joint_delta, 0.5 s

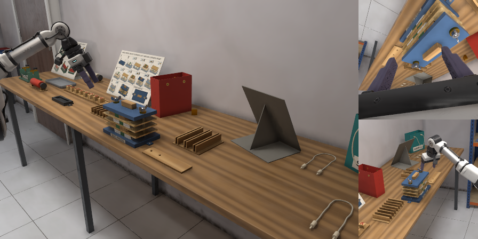R joints -77 92 61 105 -108 -92 16, 704 135 255, 28 -33 -90, 76 65 0, 80. Torso joints 555. Base. Camera -11 -850 550, 74 56 -37, 60 -80 -1

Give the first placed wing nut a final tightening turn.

done
